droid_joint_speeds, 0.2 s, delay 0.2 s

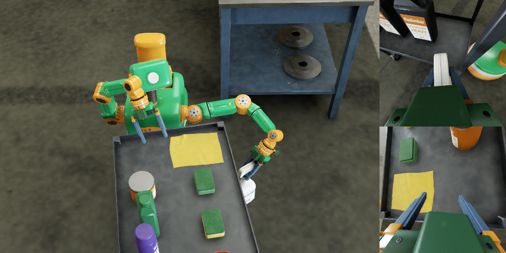R joints 161 4 -104 56 -35 94 -120, 317 38 902, 40 30 -87, 6 -95 -30, 80. L joints 57 107 -75 72 144 -83 -100, 263 408 580, 33 -55 -77, -85 -53 2, 32. Torso joints 412. Camera 1495 255 2271, -67 -4 -74, -2 100 -4

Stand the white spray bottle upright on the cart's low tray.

[0.00, -0.01, 0.00, 0.00, 0.00, 0.00, 0.00, 0.00, 0.00, -0.35, 0.39, 0.66, -0.39, 0.31, 0.73, 1.00, 0.000]
